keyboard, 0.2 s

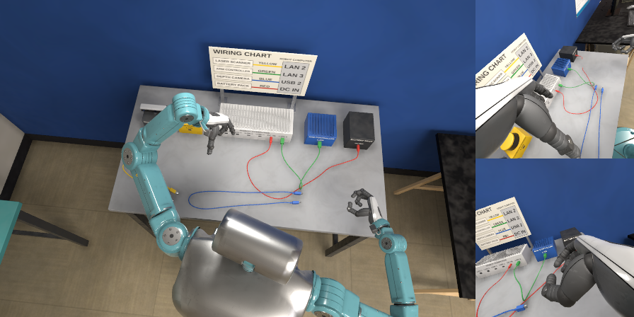R 433 1253 375, -74 50 44, 49 -4 87, 8, tips 18 30 106, 18 64 108, 7 43 74. L -48 1024 508, 9 92 -37, -65 -23 -73, 72, tips 15 12 123, 15 -105 124, 6 -44 75. Base. Camera 1434, 1 92 40, 100 -1 0

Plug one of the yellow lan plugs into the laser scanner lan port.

L> a4 f21 w3 k5 e3 l4
